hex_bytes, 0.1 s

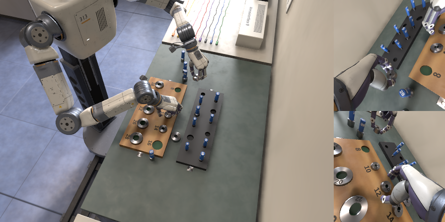R 4 966 671, 0 100 -2, 96 0 27, 62, tips 15 8 124, 23 88 125, 6 84 125, -10 40 62, -21 39 56. L 144 935 874, 0 100 0, -67 0 75, 24, tips 15 -27 124, 25 -66 126, 6 -67 125, -9 -40 58, -21 -40 53. Camera 1009, 0 82 58, 100 0 0

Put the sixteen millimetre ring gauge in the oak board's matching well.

79E7F879D81680771B59E7FE7C48007FD82680080783D8008008008008007F58138FB8337CB8057FA8DFE7B8027F17FF7F38197F37FE80D7FF800800800800800800
